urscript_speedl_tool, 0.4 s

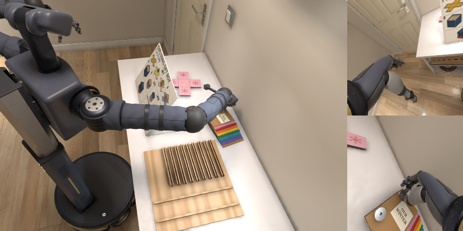R 332 935 829, 2 100 3, 60 -4 80, 16, tips 12 35 125, 26 72 129, 6 58 125, -10 41 66, -22 40 60. L -507 720 1096, 0 100 0, -66 0 -75, 96, tips 15 12 123, 21 -106 124, 4 -106 125, -13 -107 122, -28 -104 102. Base. Camera 1002, 5 78 63, 100 -6 0

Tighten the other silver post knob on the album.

speedl(in_tool([0.003, 0.000, -0.001, 0.00, 0.00, 0.76]), a=5) # right
rq_move(234) # right
set_thumb([0.005, 0.002, -0.003]) # right
set_index([-0.001, -0.014, -0.004]) # right
set_middle([-0.001, -0.003, 0.000]) # right
set_ring([0.000, 0.000, 0.000]) # right
set_little([0.000, 0.000, 0.000]) # right
speedl(in_tool([0.003, -0.002, 0.001, 0.00, 0.00, 0.00]), a=5) # left
rq_move(0) # left
set_thumb([0.000, 0.000, 0.000]) # left
set_index([0.000, 0.000, 0.000]) # left
set_middle([0.000, 0.000, 0.000]) # left
set_ring([0.000, 0.000, 0.000]) # left
set_little([0.000, 0.000, 0.000]) # left
set_base([0.000, 0.000, 0.000])
